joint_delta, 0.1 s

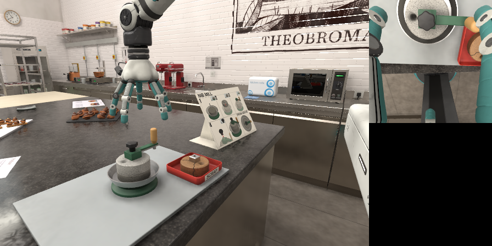R joints 1 35 85 0 59 150, 666 -5 274, 0 0 -100, -87 -50 0, 158, tips 0 -90 147, 86 -28 147, 53 73 147, -53 73 146, -85 -28 146. Torso joints 867. Camera 229 457 411, 51 -82 -27, -85 -53 -1

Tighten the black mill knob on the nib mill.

done
